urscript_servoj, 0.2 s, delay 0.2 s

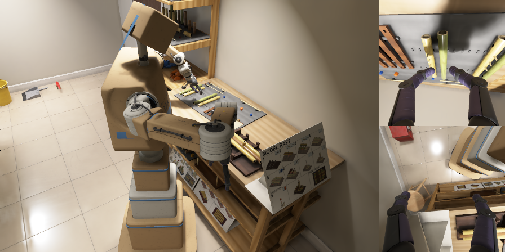R joints 102 41 -103 122 -84 6 60, 316 -275 204, -4 -4 -100, -35 94 -3, 126, tips 0 -74 146, 0 74 147. L joints 71 99 -111 108 -24 -21 36, 290 604 96, 44 20 -88, -59 80 -11, 29, tips 0 23 146, 0 -22 146. Torso joints 584. Base. Camera 165 -1003 1010, 3 80 -60, 100 -3 1
servoj([1.7750, 0.7146, -1.7905, 2.1374, -1.4634, 0.1059, 1.0489]) # right
rq_move(0) # right
set_thumb([0.000, -0.074, 0.146]) # right
set_index([0.000, 0.074, 0.147]) # right
servoj([1.2416, 1.7249, -1.9340, 1.8782, -0.4204, -0.3745, 0.6285]) # left
rq_move(197) # left
set_thumb([0.000, 0.023, 0.146]) # left
set_index([0.000, -0.022, 0.146]) # left
set_torso([0.584])
set_base([0.000, 0.000, 0.0000])

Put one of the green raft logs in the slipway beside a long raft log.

servoj([1.7751, 0.7150, -1.7904, 2.1382, -1.4634, 0.1058, 1.0495]) # right
servoj([1.1439, 1.5920, -2.0423, 1.7589, -0.2144, -0.3764, 0.6357]) # left
rq_move(234) # left
set_thumb([0.000, 0.021, 0.146]) # left
set_index([0.000, -0.020, 0.146]) # left
set_base([0.000, 0.000, -0.0004])
